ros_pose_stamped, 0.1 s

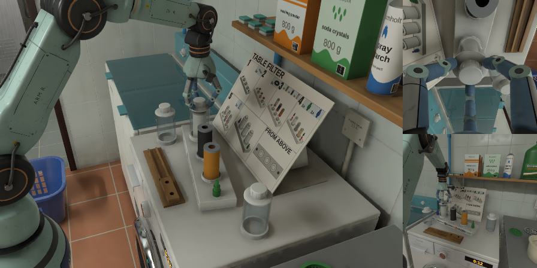R 494 194 173, 0 0 -100, -85 53 0, 48, tips 0 -32 147, 27 16 147, -28 16 146. Base. Camera 169 -694 659, 29 79 -54, 94 -35 0
pose: {position: {x: 0.4940, y: 0.1945, z: 0.1734}, orientation: {x: -0.483, y: 0.875, z: 0.001, w: 0.001}}
gripper: {position: 0.0478}
thumb: {thumb_x: 0.0000, thumb_y: -0.0319, thumb_z: 0.1468}
index: {index_x: 0.0273, index_y: 0.0159, index_z: 0.1468}
middle: {middle_x: -0.0278, middle_y: 0.0164, middle_z: 0.1462}
base: {forward: 0.0000, left: 0.0000, turn_left: 0.000}

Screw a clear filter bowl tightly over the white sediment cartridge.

pose: {position: {x: 0.4939, y: 0.1946, z: 0.1735}, orientation: {x: -0.690, y: 0.723, z: 0.001, w: 0.001}}
gripper: {position: 0.0482}
index: {index_x: 0.0272, index_y: 0.0158, index_z: 0.1469}
middle: {middle_x: -0.0277, middle_y: 0.0164, middle_z: 0.1462}
base: {forward: 0.0000, left: -0.0001, turn_left: 0.000}
